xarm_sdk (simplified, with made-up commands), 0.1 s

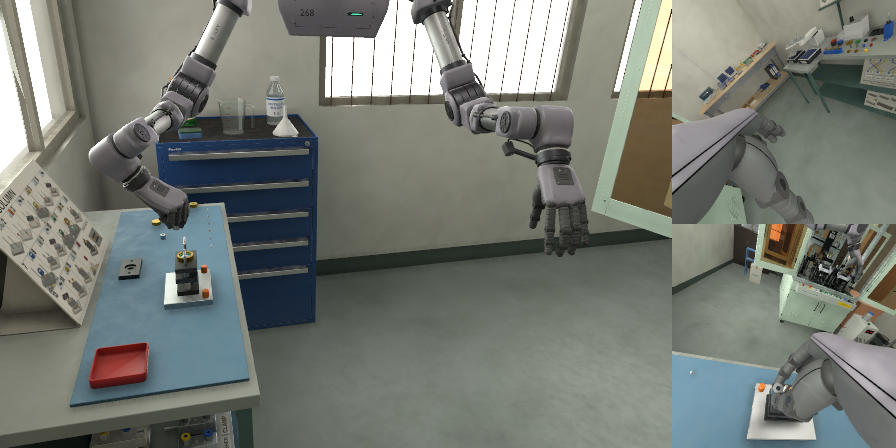R 363 -366 167, -26 0 -97, 9 100 -2, 2, tips 15 34 124, 21 56 125, 5 45 63, -12 43 56, -28 41 51. L 592 424 269, 0 0 -100, -100 0 0, 96, tips 15 12 123, 26 -105 124, 5 -106 125, -16 -106 122, -40 -102 103. Base. Camera 1528 0 703, -91 2 -41, 0 100 3
right.set_servo_cartesian([362.8, -366.5, 167.3, -178.6, -14.9, 174.5])
right.set_gripper_position(18)
right.move_thumb(15.4, 33.6, 123.9)
right.move_index(21.3, 56.4, 125.2)
right.move_middle(5.0, 44.8, 62.7)
right.move_ring(-11.8, 42.9, 56.0)
right.move_little(-27.8, 40.6, 50.6)
left.set_servo_cartesian([592.1, 424.5, 268.7, 180.0, 0.1, -90.0])
left.set_gripper_position(850)
left.move_thumb(15.0, 12.0, 123.1)
left.move_index(25.9, -105.4, 124.4)
left.move_middle(5.0, -106.2, 125.3)
left.move_ring(-16.1, -106.3, 121.7)
left.move_little(-39.7, -102.0, 103.2)
base.move(0.0, 0.0, 0.0)

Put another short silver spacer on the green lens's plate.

right.set_servo_cartesian([409.7, -344.7, 180.2, -178.7, -14.9, 172.3])
right.set_gripper_position(0)
right.move_thumb(18.3, 46.8, 119.7)
right.move_index(20.3, 43.9, 120.2)
right.move_middle(5.0, 44.8, 62.6)
right.move_ring(-11.7, 43.0, 56.1)
right.move_little(-27.5, 40.2, 50.6)
left.set_servo_cartesian([592.5, 424.7, 269.0, 180.0, 0.0, -90.0])
base.move(0.2, 0.0, 0.0)
